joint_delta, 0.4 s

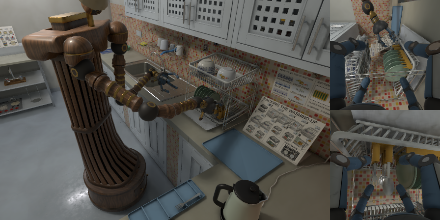R joints 17 68 -97 73 67 -20 -44, 851 210 139, 44 73 -53, -44 69 58, 98, tips 0 -59 179, 58 0 179, 0 58 179, -58 0 179. L joints 65 -11 -1 124 88 -99 -22, 472 404 211, 84 -54 -10, -44 -56 -70, 129, tips 0 74 179, 74 0 179, 0 -75 179, -74 0 179. Torso joints 405. Base. Camera 799 -1179 980, -20 82 -54, 97 24 0

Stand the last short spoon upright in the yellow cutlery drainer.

R497436585541268390696516t500490500i510500500m500511500r489500500 L500500500500500500500501t500500500i501500500m500500500r499500500 B500500500
